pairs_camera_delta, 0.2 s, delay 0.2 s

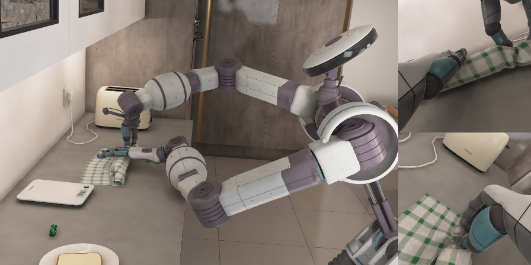R -302 67 2166, -8 96 28, 6 -27 96, 21, tips 21 37 153, 30 79 154, 6 79 154. L -292 163 2036, -54 74 40, 84 48 25, 35, tips 71 -128 92, 37 -177 119, 6 -190 126. Camera 726, 7 -96 -28

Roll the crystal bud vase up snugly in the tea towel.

R: position x=-4 y=-19 z=-4 rotation rx=+0.0 ry=+0.0 rz=-0.1 grip=+1 thumb thumb_x=+0 thumb_y=-1 thumb_z=+0 index index_x=+0 index_y=+0 index_z=+0 middle middle_x=+0 middle_y=+0 middle_z=+0 | L: position x=-1 y=+1 z=+0 rotation rx=-0.1 ry=+0.0 rz=-0.1 grip=+1 thumb thumb_x=-3 thumb_y=+0 thumb_z=+1 index index_x=+0 index_y=+0 index_z=+0 middle middle_x=+0 middle_y=+0 middle_z=+0
